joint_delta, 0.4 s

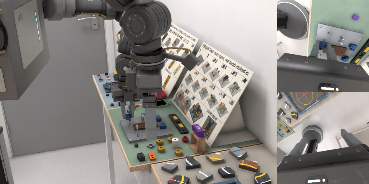R joints -38 141 31 110 -58 29 148, 488 -385 343, 0 0 -100, 0 -100 0, 110. L joints 82 32 -114 119 -68 -19 100, 393 222 58, 0 1 -100, 97 26 0, 23. Torso joints 825. Base. Camera 495 -1078 699, -4 92 -39, 100 2 -5

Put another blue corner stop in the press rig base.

R499500500500500500500500 L480498497479512485486477 B500500500
